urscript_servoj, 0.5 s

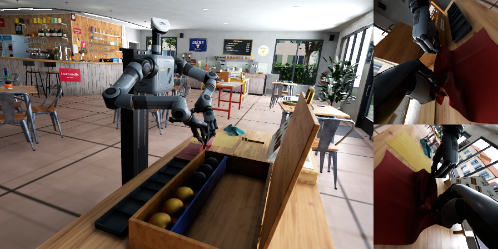R joints -7 59 -3 114 83 -50 -60, 517 -334 98, 36 -1 -93, 41 90 15, 0, tips 18 48 120, 24 55 124, 6 56 124, -14 43 57. L joints 73 25 -98 95 17 -38 54, 522 -175 96, 35 -1 -94, -37 91 -15, 0, tips 17 -45 121, 24 -57 125, 6 -48 120, -14 -43 57. Torso joints 682. Base. Camera 848 -1445 495, -35 90 -26, 93 37 6
servoj([-0.1258, 1.0335, -0.0503, 1.9810, 1.4566, -0.8725, -1.0485]) # right
rq_move(255) # right
set_thumb([0.018, 0.048, 0.120]) # right
set_index([0.024, 0.055, 0.124]) # right
set_middle([0.006, 0.056, 0.124]) # right
set_ring([-0.014, 0.043, 0.057]) # right
servoj([1.2708, 0.4384, -1.7076, 1.6664, 0.2910, -0.6668, 0.9482]) # left
rq_move(255) # left
set_thumb([0.017, -0.045, 0.121]) # left
set_index([0.024, -0.057, 0.125]) # left
set_middle([0.006, -0.048, 0.120]) # left
set_ring([-0.014, -0.043, 0.057]) # left
set_torso([0.682])
set_base([0.000, 0.000, 0.0000])

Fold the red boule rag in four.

servoj([-0.4311, 0.9551, 0.0893, 2.1557, 1.4491, -0.6911, -1.2490]) # right
set_thumb([0.022, 0.071, 0.106]) # right
set_index([0.023, 0.038, 0.116]) # right
set_middle([0.006, 0.040, 0.115]) # right
set_ring([-0.013, 0.043, 0.057]) # right
servoj([1.1259, 0.4347, -1.7253, 1.7799, -0.0913, -0.8758, 1.0342]) # left
set_thumb([0.022, -0.072, 0.106]) # left
set_index([0.022, -0.037, 0.116]) # left
set_middle([0.006, -0.040, 0.116]) # left
set_base([0.000, 0.000, 0.0001])
